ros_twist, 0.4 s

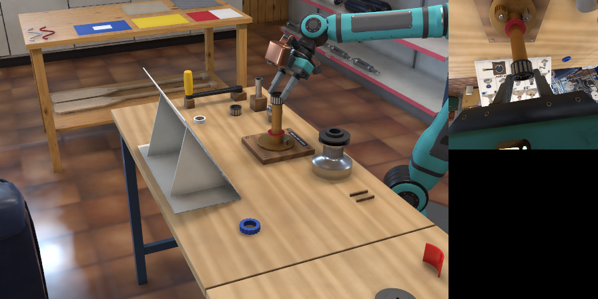R 504 -41 1011, 57 35 -74, -52 86 0, 43. Camera 884 1492 1648, -12 -88 -47, -99 15 -2

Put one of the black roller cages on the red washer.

twist: {linear: {x: 0.000, y: 0.000, z: -0.156}, angular: {x: 0.00, y: 0.00, z: 0.00}}
gripper: {position: 0.033}
